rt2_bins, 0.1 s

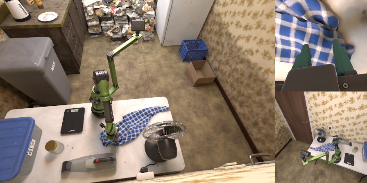R 266 -113 805, 0 -1 -100, 29 -96 1, 42. Camera 534 -223 1819, -32 44 -84, 78 62 3

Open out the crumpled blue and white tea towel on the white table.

0 129 132 129 128 128 113 141
